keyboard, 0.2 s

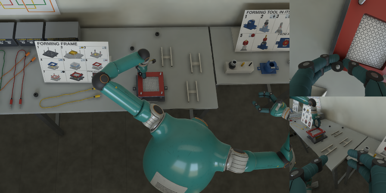R 664 1463 499, -66 45 61, 66 -4 75, 40, tips 0 -29 146, 12 28 146, -12 28 146. L 50 1682 734, -1 100 -2, 31 -1 -95, 12, tips 0 18 146, 12 -5 142, -12 -18 147. Base. Camera 1784, 4 94 33, 100 -4 0

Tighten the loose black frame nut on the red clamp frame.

R> x1 L> d1 s1 e9 x12 index 0 -5 3 middle 0 1 -1
